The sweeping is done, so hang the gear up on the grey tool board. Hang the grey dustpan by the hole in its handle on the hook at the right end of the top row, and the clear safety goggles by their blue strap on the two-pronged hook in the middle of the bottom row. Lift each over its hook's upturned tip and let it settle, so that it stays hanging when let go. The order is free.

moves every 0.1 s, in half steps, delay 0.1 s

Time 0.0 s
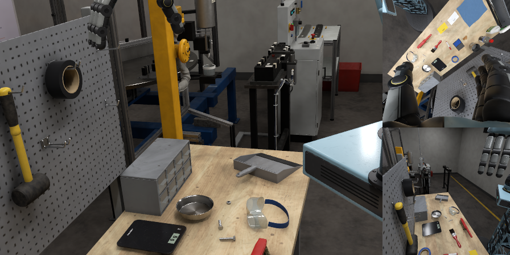C521 R463532490499600500409499459152t500408676i530590678m500590678r470590678e579459490

hold
R506506508500504500500t500503500i500497500m500497500r500497500
R513514520498510499500t500507500i500493500m500493500r500493500
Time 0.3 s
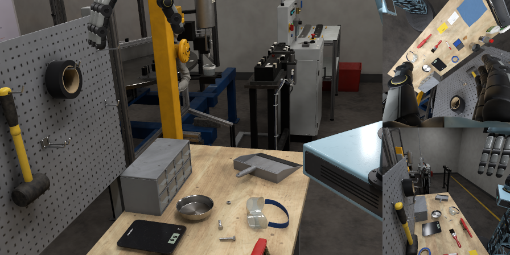C521 R463533490499600500408499460152t500408676i530589678m500589678r470589678e579459490

R522526538497520497500t500510500i500490500m500490500r500490500
R532540555495528496500t500510499i500490499m500490499r500490499
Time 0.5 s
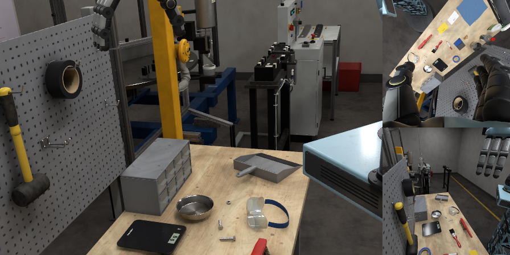C521 R464534492500600499407499463148t500413677i530584679m500584679r470584679e580459491

R537550565493534494500t500509499i500490499m500490499r500490499
R542554571493538494500t500507500i500490500m500490500r500490500
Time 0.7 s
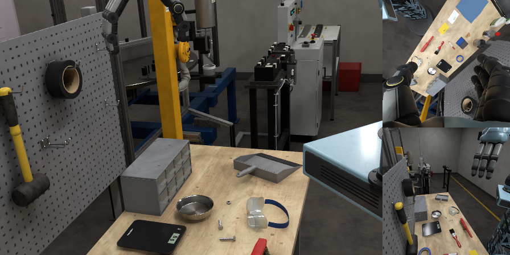C521 R469540500502600496403501477131t500421676i530576678m500576678r470576678e582458492

R540554570493538496500t500506500i500490500m500490500r500490500
R539554567493538496500t500506500i500489500m500489500r500489500
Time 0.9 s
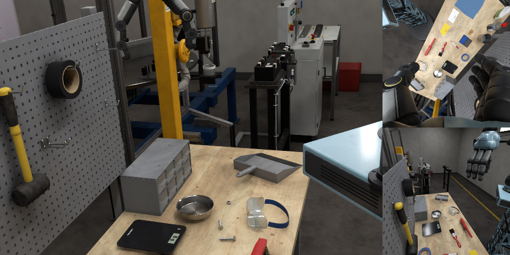C521 R473546507503600493400502491122t500424676i530570678m500570678r470570678e584458494

R536552563493540496500t500507500i500489500m500489500r500489500
R533552559493540496500t500508499i500489500m500489500r500489500
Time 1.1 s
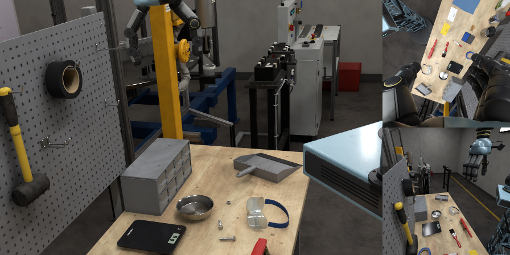C521 R477551514503599490400504505111t500428676i530562678m500562678r470562678e585458495

R531552559493538496500t500509499i500489500m500489500r500489500
R529552556493538496500t500509499i500489500m500489500r500489500
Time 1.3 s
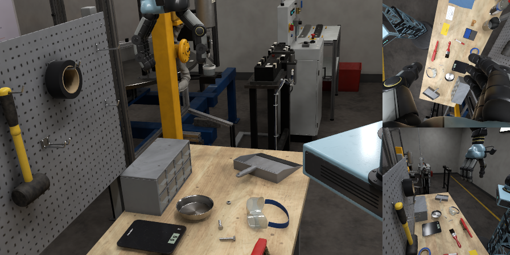C521 R480557520503599487402505519099t500433676i530556678m500556678r470556678e585458496

R529552556493540496500t500509500i500495500m500495500r500495500
R527552551495540496500t500510500i500496500m500496500r500496500
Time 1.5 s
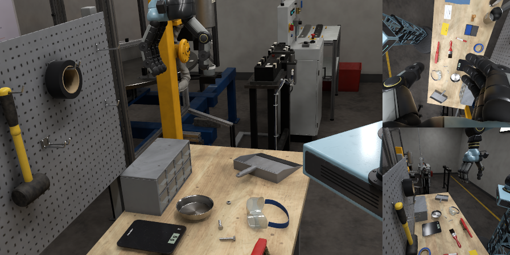C521 R483562526502599484406508533089t500438676i530550678m500550678r470550678e584458498

R527550551495540496500t500511500
R525550551494538498500t500502500
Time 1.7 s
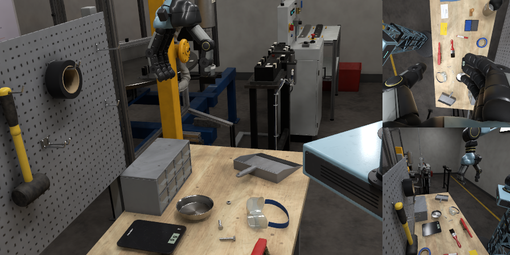C521 R485568531501598482412510546082t500444676i530549678m500549678r470549678e583459500

R525552551493538496500t500511500i500492500m500492500r500492500
R525552549493540496500t500502500i500499500m500499500r500499500
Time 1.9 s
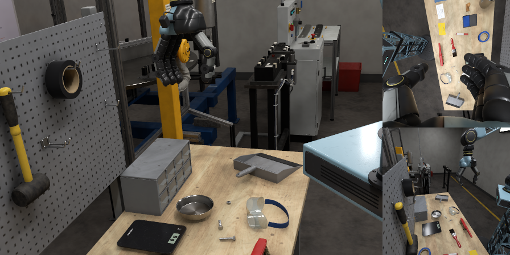C521 R488573536500598479419512557078t500446676i530547678m500547678r470547678e582459502

R523552548495540496500t500503500i500499500m500499500r500499500
R523550548495540496500i500503500m500503500r500503500
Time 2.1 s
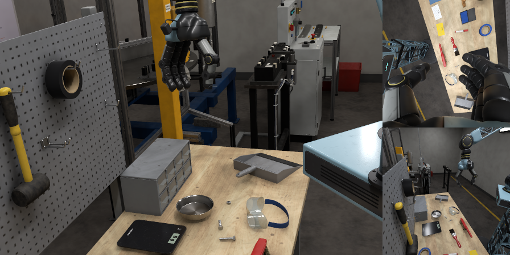C521 R490579541498597477428515568074t500449676i530546678m500546678r470546678e581460504

R524552547495540496500t500501500
R522554546495538496500
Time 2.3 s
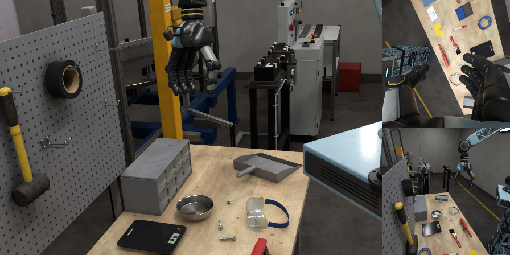C521 R492584546496597475439518577075t500449676i530547678m500547678r470547678e579461507

R523554544495538494500
R525552543495540494500
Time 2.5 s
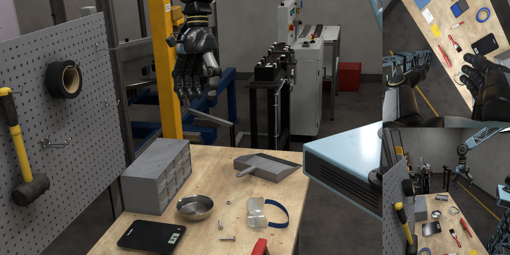C521 R494589550495596474448520583075t500449676i530548678m500548678r470548678e578461508

R527552543495540494500e478512519
R527554543497540495500
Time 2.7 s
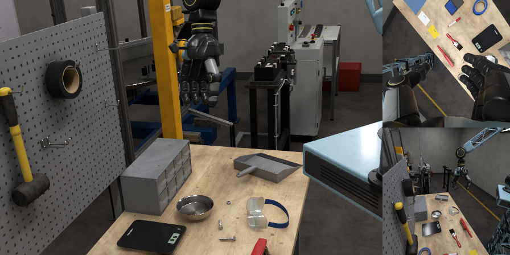C521 R497595555492596472464523590075t500450676i530548678m500548678r470548678e575463512

R526556541497540495500
R526556541496540493500
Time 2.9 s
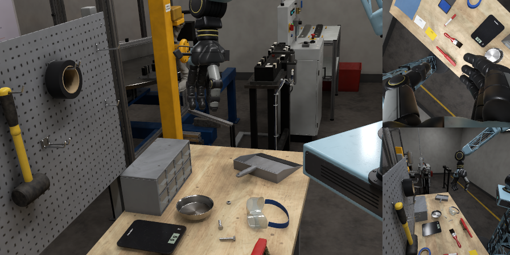C521 R500601560490596472478525594075t500450676i530548678m500548678r470548678e572465514

R528556539496538493500
R528556539498538493500
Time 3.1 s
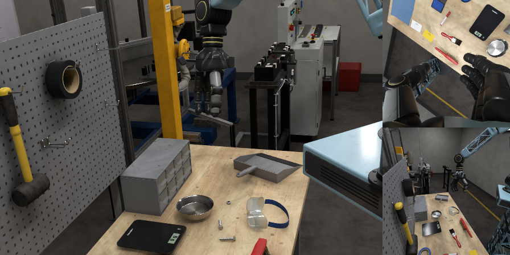C521 R502606563490595472489527596075t500450676i530548678m500548678r470548678e571466516

R529556537498540493500
R529558536498540493500
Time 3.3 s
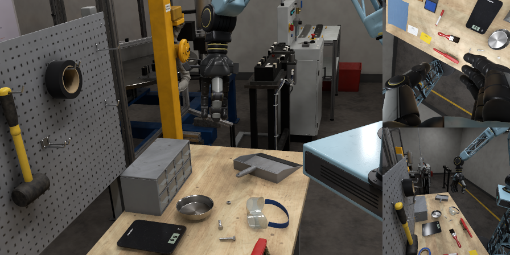C521 R505613568488595472506529596075t500450676i530548678m500548678r470548678e567469520

R528560539498540493500
R528560539498538493500
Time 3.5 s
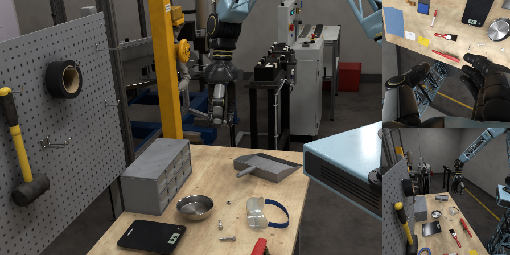C521 R508619572486595473521529593075t500450676i530548678m500548678r470548678e565471524

R529560537498538491500
R529562536498540491500
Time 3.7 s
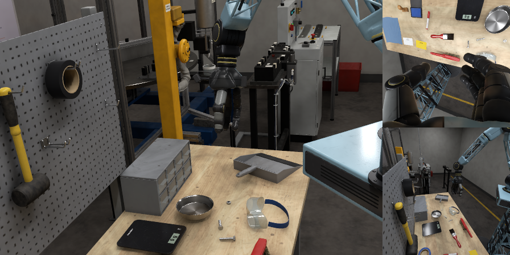C521 R511626576485595474534530589075t500450676i530548678m500548678r470548678e562474527

R529562536500540492500
R529562537500540492500
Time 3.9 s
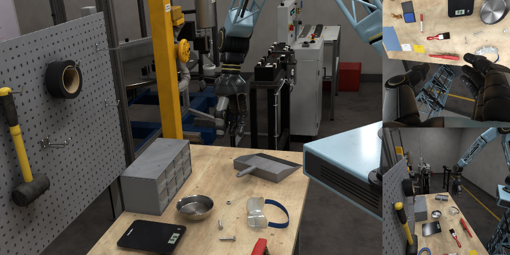C521 R514632579485596475548529583075t500450676i530548678m500548678r470548678e559477531

R529564536501538490500e463534529
R529566536501538490500e461538528
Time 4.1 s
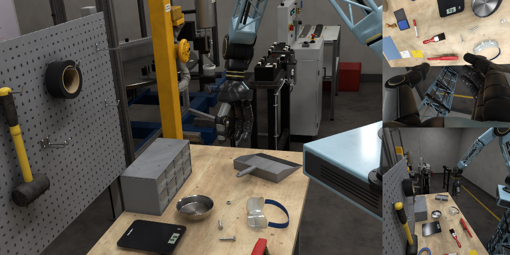C521 R517637582485596477557528577075t500450676i530548678m500548678r470548678e557478533

R527568537503538490500
R529568537503540490500
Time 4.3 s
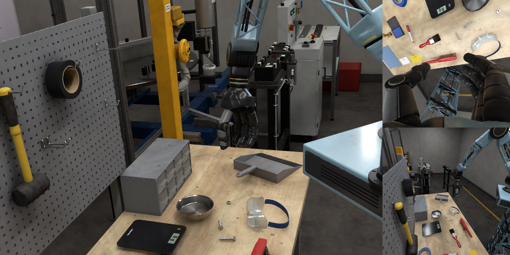C521 R520646587485597479571525566075t500450676i530548678m500548678r470548678e551485538

R529570537503540488500
R528572539505538489500
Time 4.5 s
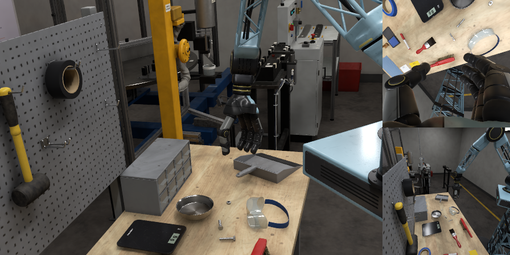C521 R522652590486597481578523558075t500450676i530548678m500548678r470548678e550487540

R526574539505538489500
R526576539507538490500
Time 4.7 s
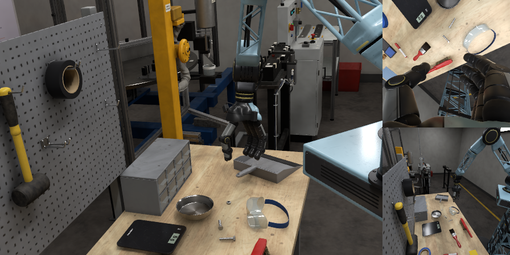C521 R525659594487598484586519547075t500450676i530548678m500548678r470548678e546492544

R528578541510538488500
R527580543510538488500
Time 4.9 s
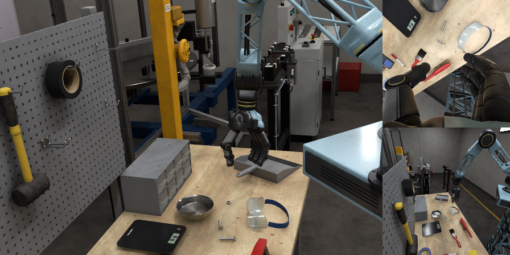C521 R528667599489599488593514535075t500450676i530548678m500548678r470548678e542498548

R525582543510536488500
R525586543510536488500
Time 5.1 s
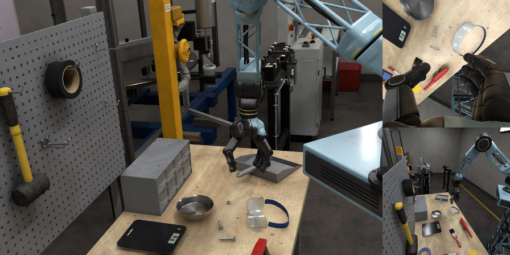C521 R531678604493599493598508519075t500450676i530548678m500548678r470548678e536508553

R522590538510534488500e455582525
R520596531509528490500e459586528
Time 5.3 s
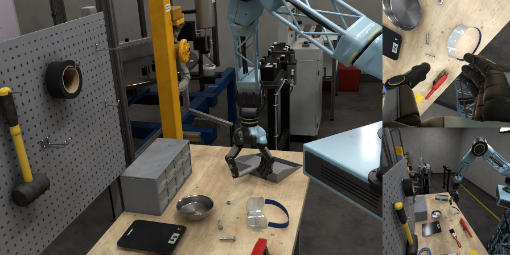C521 R534687609497600496600504507075t500450676i530548678m500548678r470548678e532517556

R513596520508520494500
R508594515506512495500
